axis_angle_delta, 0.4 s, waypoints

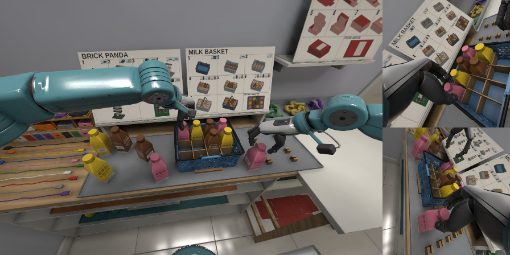R 407 -317 143, 0 0 -100, 74 67 0, 46, tips 15 16 125, 21 77 125, 4 77 125. L 521 -57 204, 4 0 -100, -83 56 -3, 47, tips 15 -16 124, 21 -78 125, 4 -78 126. Camera 169 -14 515, 71 -13 -69, -18 -98 0

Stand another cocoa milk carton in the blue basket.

right position: 0.0 0.0 -0.1; rotation: -0.44 0.90 0.04 0.1; gripper: 4.6; thumb: 0.0 0.0 0.0; index: 0.0 0.0 0.0; middle: 0.0 -0.1 0.0
left position: 0.7 15.2 -0.5; rotation: -0.02 0.07 1.00 28.7; gripper: 4.7; thumb: 0.0 0.0 0.0; index: 0.0 0.0 0.0; middle: 0.0 0.0 0.0
